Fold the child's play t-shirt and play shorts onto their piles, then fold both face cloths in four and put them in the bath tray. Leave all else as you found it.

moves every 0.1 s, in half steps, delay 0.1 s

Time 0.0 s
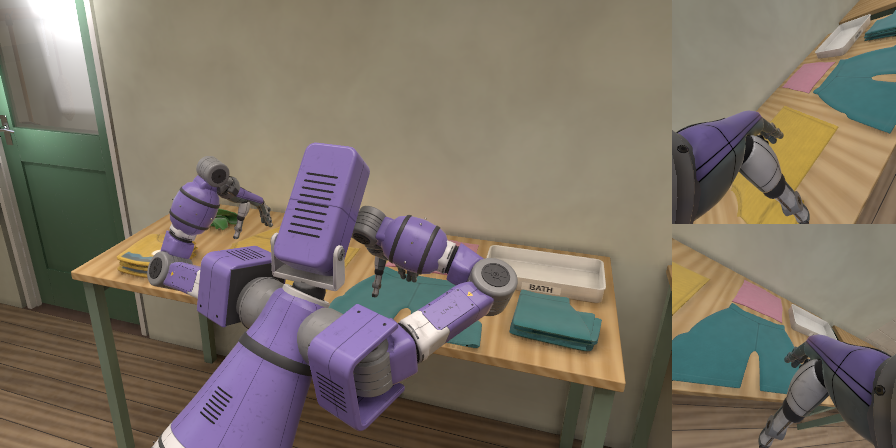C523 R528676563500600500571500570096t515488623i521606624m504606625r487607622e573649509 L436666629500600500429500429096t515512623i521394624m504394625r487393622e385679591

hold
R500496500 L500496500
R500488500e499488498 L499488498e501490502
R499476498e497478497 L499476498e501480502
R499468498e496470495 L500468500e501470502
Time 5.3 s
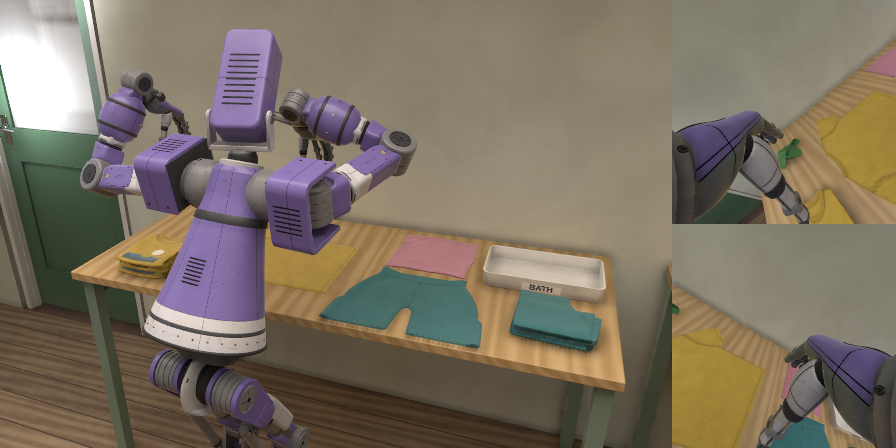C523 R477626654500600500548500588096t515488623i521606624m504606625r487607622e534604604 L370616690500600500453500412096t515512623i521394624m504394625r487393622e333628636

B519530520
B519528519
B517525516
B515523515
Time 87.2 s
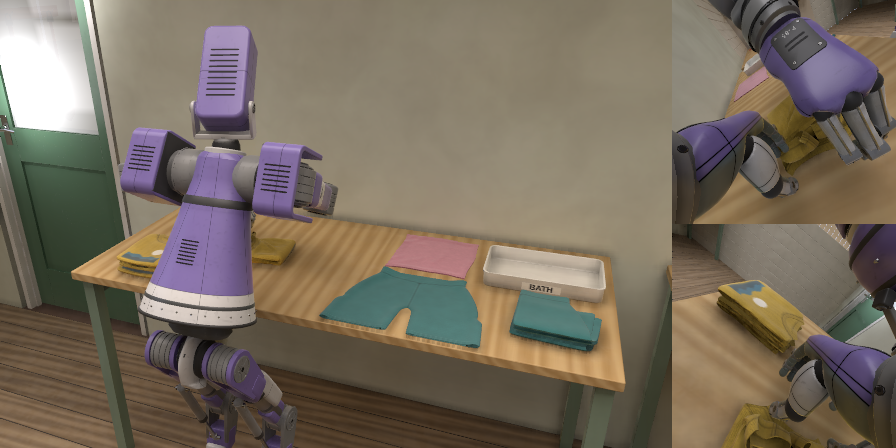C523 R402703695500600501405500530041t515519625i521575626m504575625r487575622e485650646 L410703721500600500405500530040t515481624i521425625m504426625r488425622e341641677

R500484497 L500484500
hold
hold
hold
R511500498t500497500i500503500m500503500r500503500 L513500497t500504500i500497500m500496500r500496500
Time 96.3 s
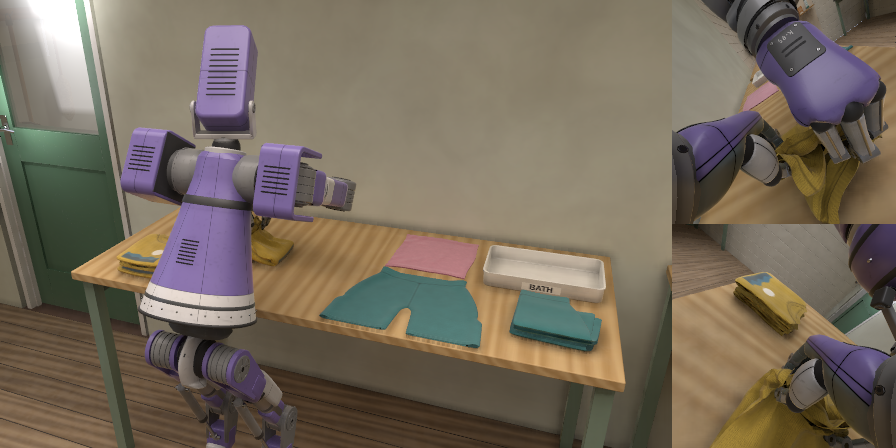C523 R419700692508600498405508530005t516539622i521559625m504559624r487556622e498646644 L429700715509600497405509529004t516460623i522440625m504442625r488446622e348643680

R502488499500500503500 L504488499
L502494499501502502500
hold
R500500500
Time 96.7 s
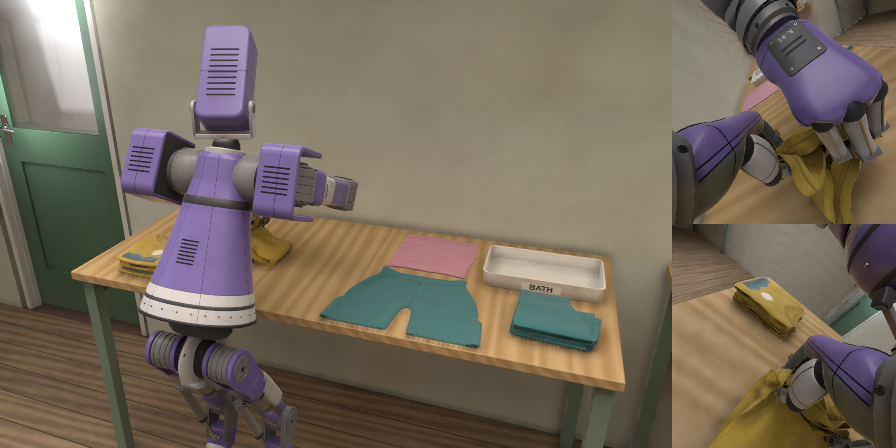C523 R419697692507600498405507530005t516539622i521559625m504559624r487556622e499645644 L429698715507600498405507530004t516460623i522440625m504442625r488446622e348641680

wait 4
R498506501 L498506501
R498510501 L497510503
R497516500500500497500 L495514504
R496518501 L495516504
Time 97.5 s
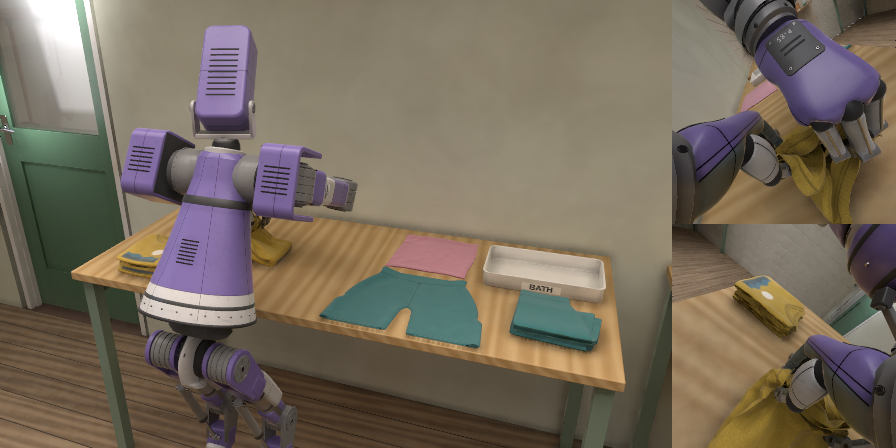C523 R419699692507600498405507530005t516539622i521559625m504559624r487556622e499646644 L429699715507600498405507530004t516460623i522440625m504442625r488446622e348642680

R494520502499500498500 L494518502
R494520502499500498500 L494518502
R493522501500500497500 L494520505
R494524502500500497500e488502505 L494522505
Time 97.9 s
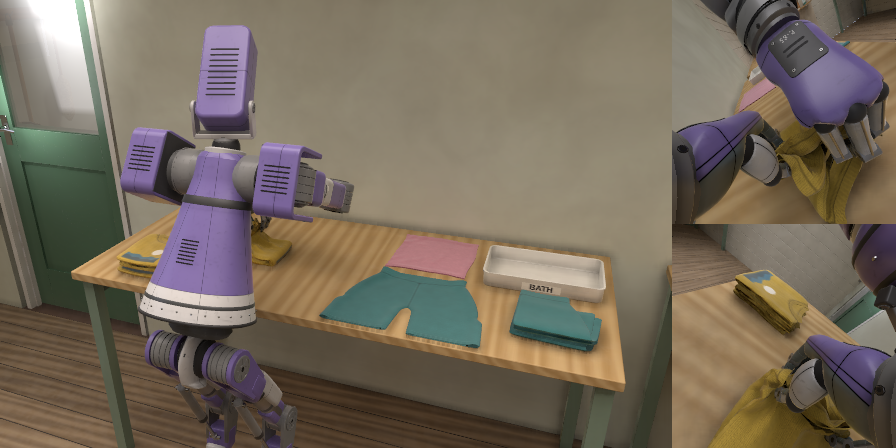C523 R418703692509600497405509530005t516539622i521559625m504559624r487556622e496647644 L428703716507600498405507530004t516460623i522440625m504442625r488446622e349643680

R494524502500500497500 L494522505
R494522502500500497500 L494520505
R494522502 L494518502
R494522502499500498500 L494518500
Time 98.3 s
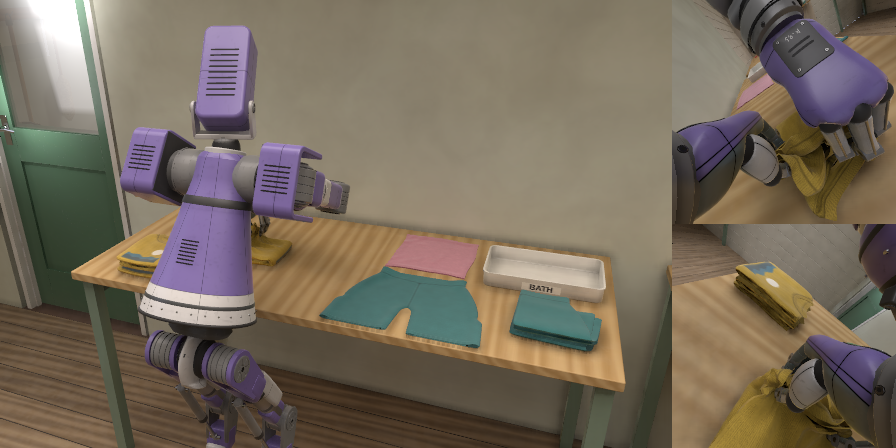C523 R417708693511599497405511530005t516539622i521559625m504559624r487556622e493648644 L426708717507600498405507530004t516460623i522440625m504442625r488446622e350645679

R494520502497500497500 L494516502
R494518502 L494516502
R497514503 L496514501
R497512503502500499500 L497510503
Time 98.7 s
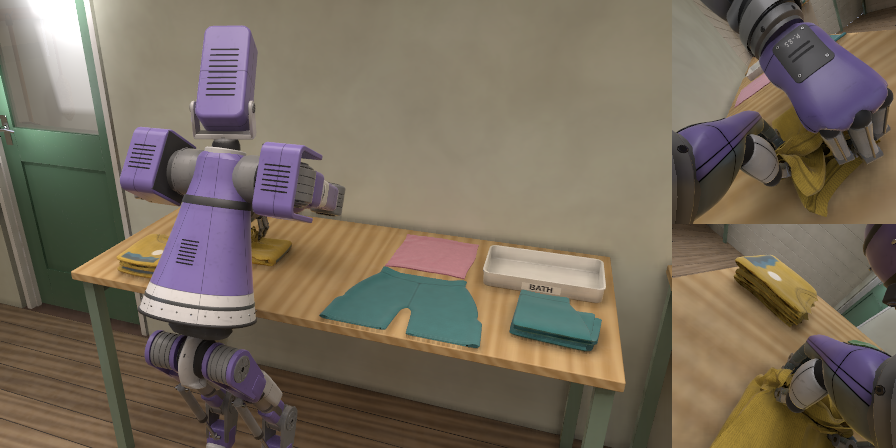C523 R416713693512599496406513530005t516539622i521559625m504559624r487556622e490650645 L425712717507600498405507530004t516460623i522440625m504442625r488446622e350647679

L497504503501498504500t500490496i499508497m500504498r500498500
L496498501501498507500t499500499i499503499m500500499r500495500
L494494502502500506500t499512501i500494500m500492500r500488500
L491494502t499508501i500499500m500497500r500494500
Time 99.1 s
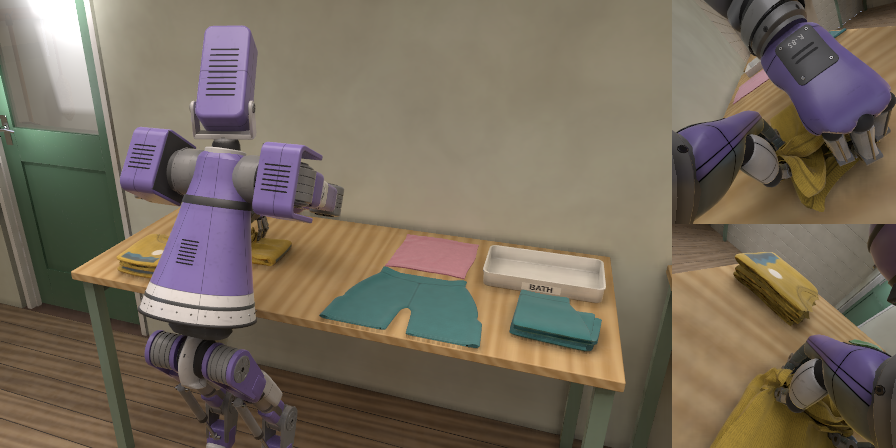C523 R415714694513599497406513530005t516539622i521559625m504559624r487556622e489651645 L424712718503600499405504529007t516462623i521440625m504441625r488443622e350647679

L490494503499500498500t499512501i500493500m500492500r500491500
L493494504499500496500t499512501i500490500m500490500r500490500
L494494502498500494500t500515500i500485500m500485500r500485500e494494500
L495496504496500493500t500516500i500483500m500484500r500484500
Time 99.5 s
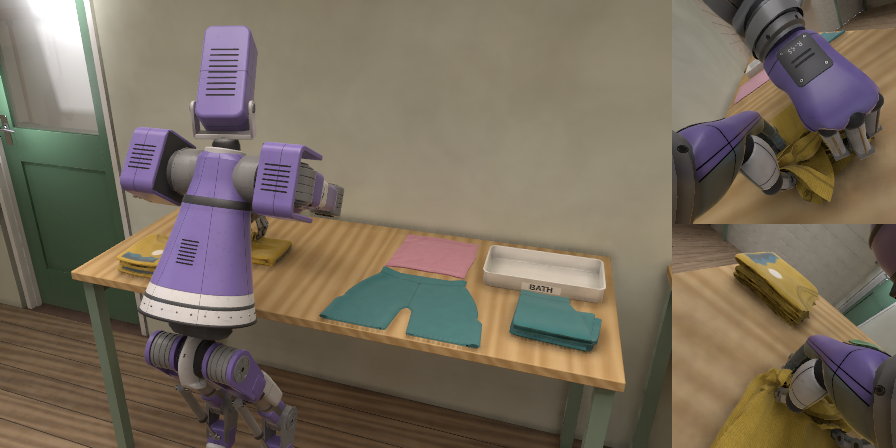C523 R415714694513599497406513530005t516539622i521559625m504559624r487556622e489651645 L422711718505600499405505530032t515476624i521430625m504430625r488430622e349646679

L497498503t500512500m500488500r500488500
L500500500500500497500t500507500
L500500500m500498500
Lr500499500
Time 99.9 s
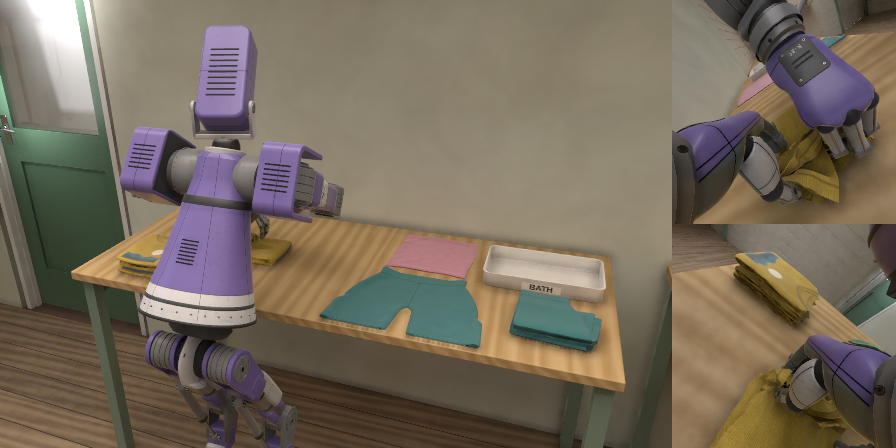C523 R415714694513599497406513530005t516539622i521559625m504559624r487556622e489651645 L422710719508600498405509529059t515490624i521416625m504416625r488416622e348646678

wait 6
L499500496499500498500
L498502494498498494500
L496504493498496491500
L495506491498496491500
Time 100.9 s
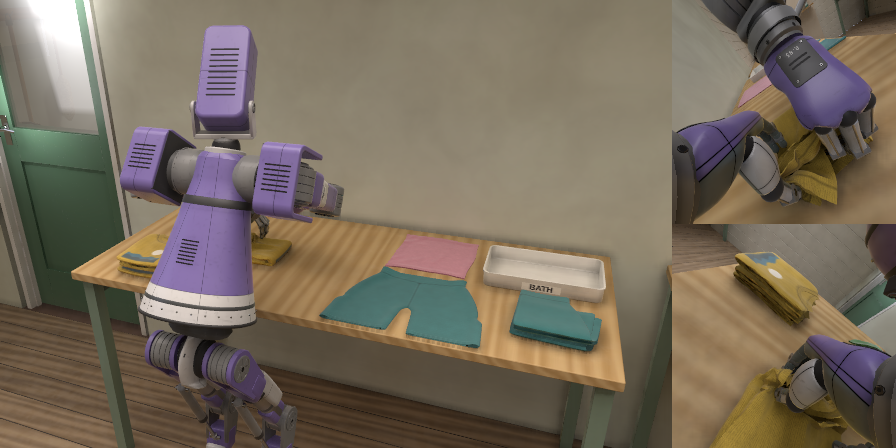C523 R415714694513599497406513530005t516539622i521559625m504559624r487556622e489651645 L422710718510599497405511529060t515491624i521416625m504416625r488416622e347646678

L496510493496498493500
L499514496498498494500
L500516497
L500518497
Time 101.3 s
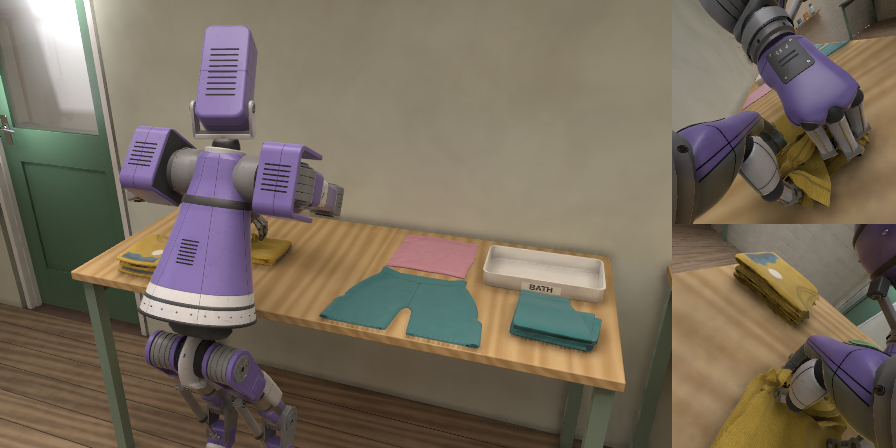C523 R415714694513599497406513530005t516539622i521559625m504559624r487556622e489651645 L421712716516599495405517526060t515491624i521416625m504416625r488416622e345648676

L500518500
L500516500
L499514498
hold
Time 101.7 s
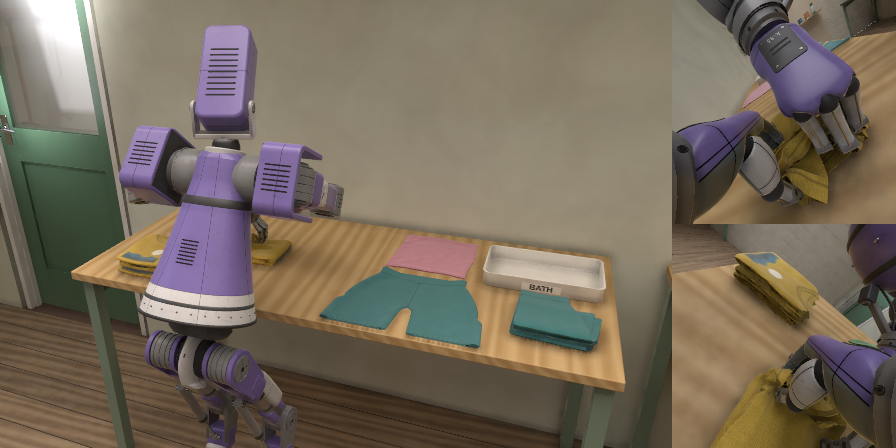C523 R415714693513599497406513530005t516539622i521559625m504559624r487556622e489650645 L421715716516599496405517526060t515491624i521416625m504416625r488416622e346650675

hold
L502514499497500497500t500498500i500502500m500502500r500502500
Lt500495500i500503500m500501500r500506500
L503514497499500496500t500486500i500507500m500503500
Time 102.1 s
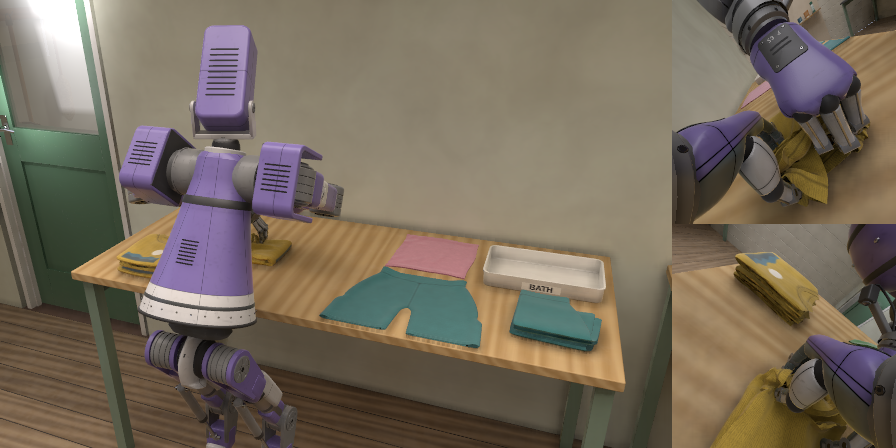C523 R415714693513599497406513530005t516539622i521559625m504559624r487556622e489651645 L422715716516599496405517526060t516491624i521416625m504416625r488416622e346650675

L505514496498500494500t501478498i500511499m500506499
L505514496496502493500t501477497i500512499m500507499r500503500
L505512496496502493500t502482496i500512498m500509499r500505500
L503508497498500491500t501488497i499511498m500509499r500507500
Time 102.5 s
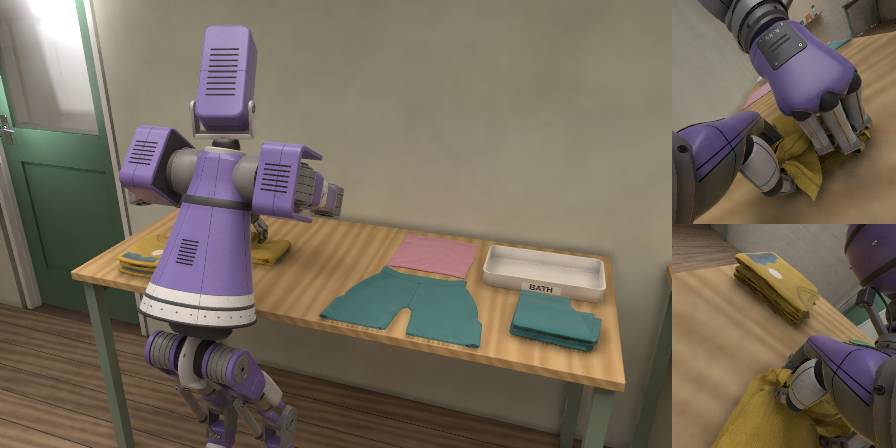C523 R415714693513599497406513530005t516539622i521559625m504559624r487556622e489651645 L422716716519598495405520526034t516472622i521425625m504421624r488422622e347651675

L503506497499500493500t501492498i499511498m500508499r500507500
L503506497498500494500t500493499i500510499m500507500r500507500
L502504499498500494500t500494499i500509499r500505500
L502506499498500494500t500493499i500509499m500505500r500505500
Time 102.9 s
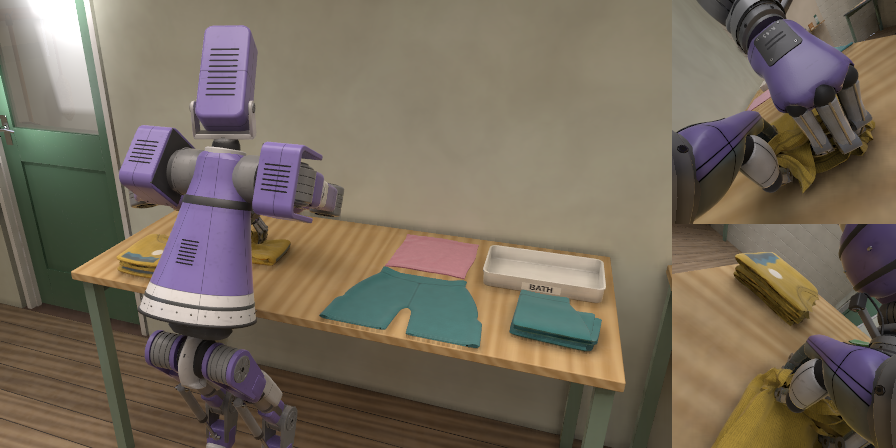C523 R415714693513599497406513530005t516539622i521559625m504559624r487556622e489651645 L424716715524597493407525526015t516462620i521432624m504431624r488430622e347653674

L502506499498500491500t501492498i500510498m500505499r500505500
L502506499498500491500i500510498m500505499
L503506500498500494500t501491497i500510498m500505499r500504500
L504506499496500493500
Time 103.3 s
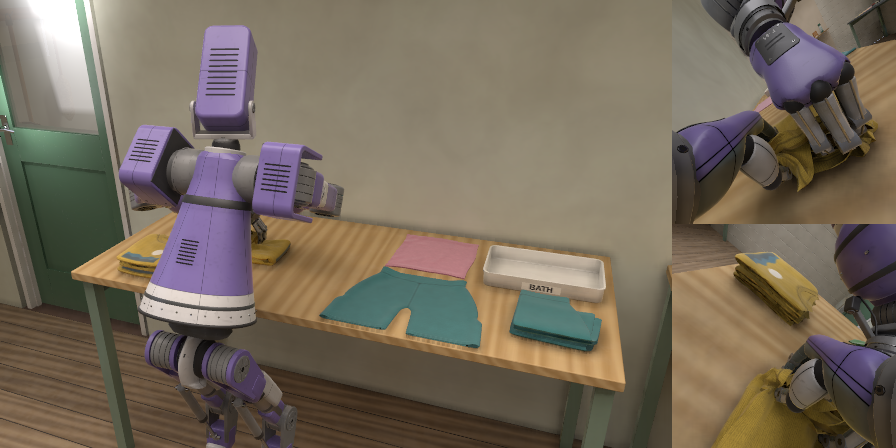C523 R415714693513599497406513530005t516539622i521559625m504559624r487556622e489651645 L424716715531595492409532525010t516460621i521436624m504435624r488436622e348654673

L503506497498500491500t501490496i499510497m500504499r500503500
L503506497498500491500i499510497m500504499
L504506499498500491500t501490497
hold
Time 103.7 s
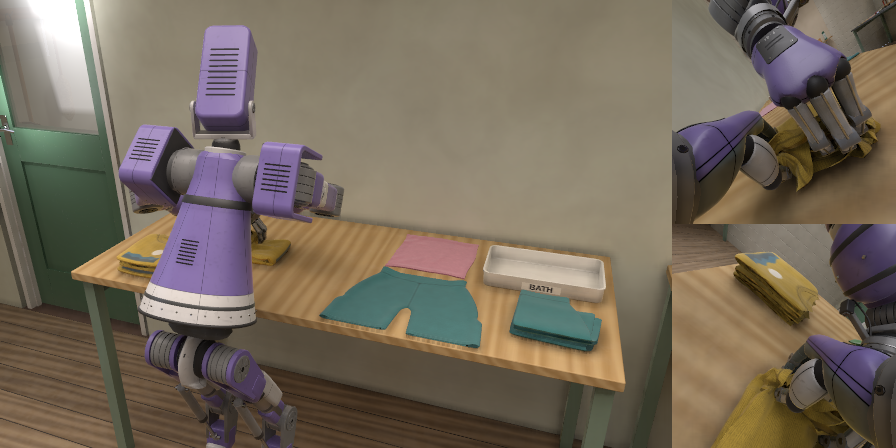C523 R415714694513599497406513530005t516539622i521559625m504559624r487556622e489651645 L425716715537592490411538524008t516460621i521437624m504437624r488439622e349656673

L500506500499500498500t501490497i500510497m501504499r500501500
Lt501489496i500511497m501505499
hold
Lr500501500
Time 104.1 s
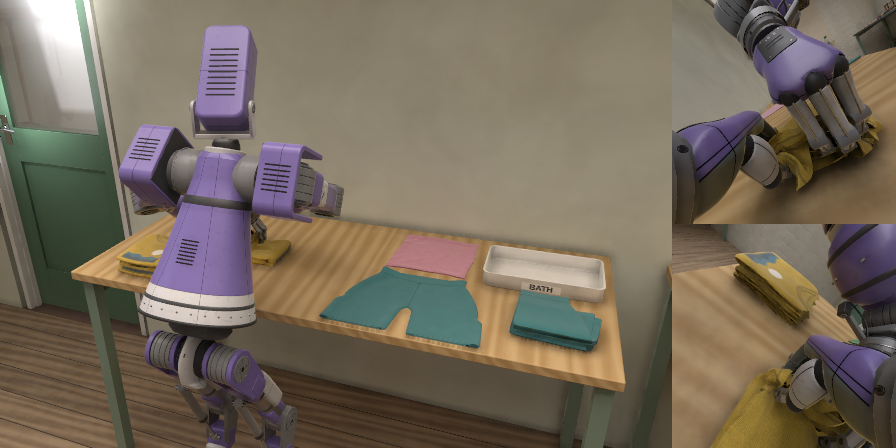C523 R415714694513599497406513530005t516539622i521559625m504559624r487555622e489651645 L426716715539591489412541524007t516459621i521437625m504437625r488441622e349657672

Li499512497
Lm500505498
Lt501489496r500501500
L502506499t501488496
Li500512496m500506498r500502499
hold
hold
Lt501487495r500501500
hold
Li499513496
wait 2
R502496499 L502500499501502502500
R504488499 L504492499502502506500
R507482499 L507484499502502509500m500506498r500501500e492480509
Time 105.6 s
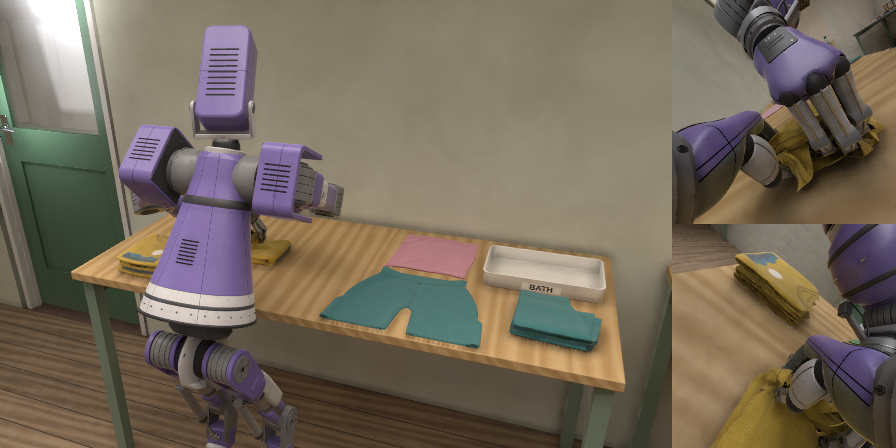C523 R415713693513599497406513530005t516539622i521559625m504559624r487556622e490650645 L426716715539592489412540525007t516460622i521438625m504439625r488443622e349657672

R506480498 L507478499502500509500
R506478495498502501500 L506474500502500509500
R508476493500502503500 L507470499502502509500t501486495
R509474495 L507470499502502509500
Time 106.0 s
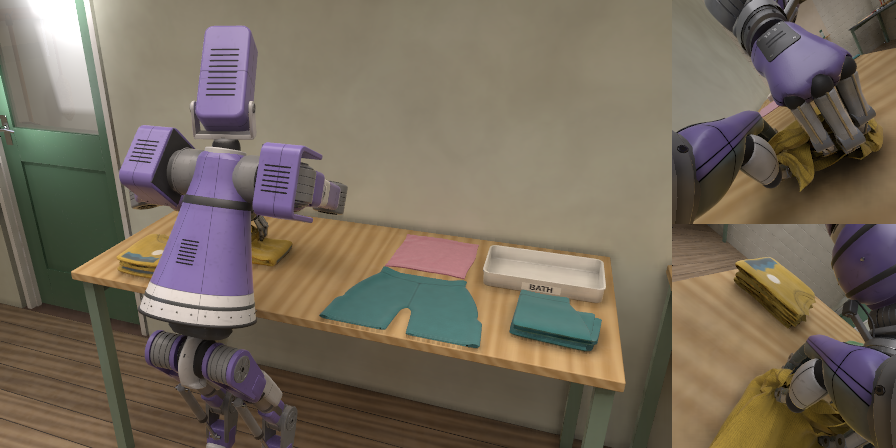C523 R417709693513599496406513531005t516539622i521559625m504559624r487555622e492649645 L427711715533594491409534526006t516460622i521439625m504440624r488443622e347653674

R507472496 L510470499503502510500
R507470496500500503500 L510466499503502510500t501485494i500512496r500501500
R509468495 L510464499502502509500
R512468495 L510464499502502509500m501505498
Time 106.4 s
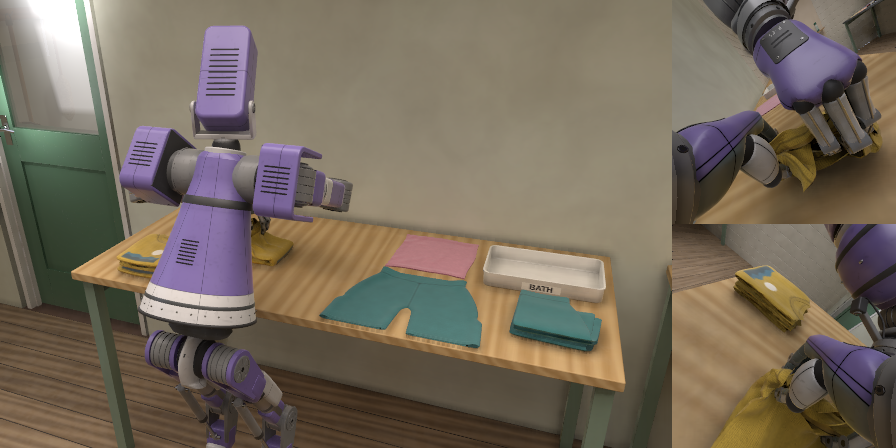C523 R418702692511599497406511531005t516539622i521559625m504559624r487556622e496647644 L429704715525597493408526528006t516460623i521439625m504440624r488444622e347648676

R512468495500502503500i499489496e521480500 L510464499502502509500
R512468495 L511464498502502509500
R512468495 L513466497502502509500
R512468495501500502500 L514466498502502509500e506476513
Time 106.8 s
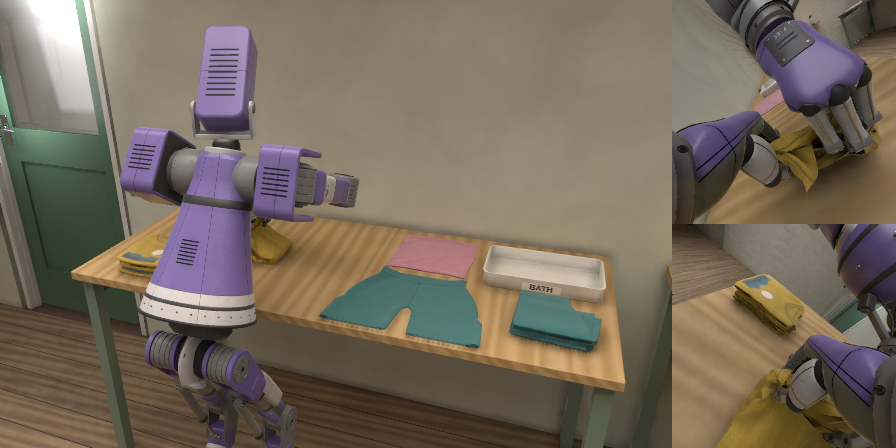C523 R421695691509600497406510532005t516539622i521559625m504559624r487556622e501643644 L431697715518598494406519530006t516460623i521439625m504440624r488444622e347644679

R512470495 L513466500502500509500i499512496e506476513
R512472495500500503500 L511468498502500506500e506480510
R509472495 L510470497502502506500
R509474495500500503500 L510472497502502506500
